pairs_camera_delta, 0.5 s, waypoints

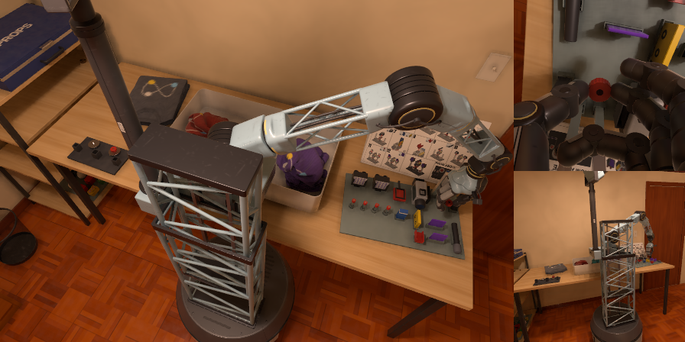R 729 113 1257, 0 61 79, -99 -9 7, 23, tips 0 -24 177, 30 31 178, 0 22 180, -30 -25 119. Base. Camera 1181, 0 -61 -79

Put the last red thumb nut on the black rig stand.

position x=-11 y=-47 z=-52 rotation rx=+0.0 ry=-0.1 rz=+0.0 grip=-15 thumb thumb_x=+0 thumb_y=+6 thumb_z=-2 index index_x=+0 index_y=+0 index_z=+0 middle middle_x=+0 middle_y=-9 middle_z=-3 ring ring_x=+0 ring_y=+0 ring_z=+0 | base forward=+0 left=+0 turn_left=+0.0
